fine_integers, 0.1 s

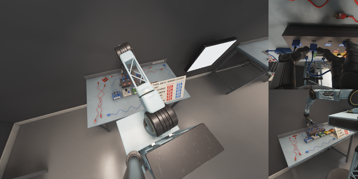R 777 -54 960, -49 1 -87, -10 -99 5, 23, tips 0 -24 176, 30 109 169, 0 22 178, -30 109 168. Camera 4 176 1890, 49 -21 -85, -40 -92 0
77657,-5358,95983,30156,-1733,-7957,2267,0,-2445,17566,3034,10881,16895,0,2152,17811,-3034,10851,16834

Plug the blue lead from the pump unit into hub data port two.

77693,-5351,95608,30156,-1736,-7941,781,0,-2190,17523,3034,10825,16922,0,1719,17682,-3034,10817,16881
